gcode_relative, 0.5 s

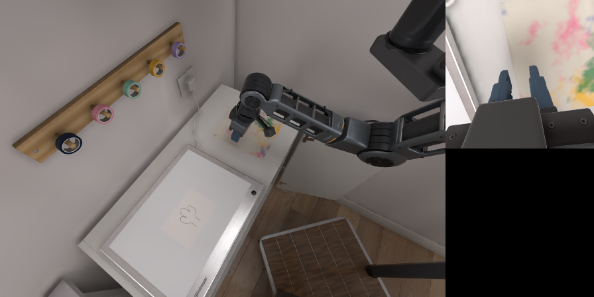R 638 355 863, 14 14 -98, 70 -71 0, 28. Camera 243 479 1446, 51 -9 -85, -22 -97 -4

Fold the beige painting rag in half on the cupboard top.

G91 G1 X2.9 Y-0.1 Z-1.0 A-0.5 B0.0 C0.3 S28.3
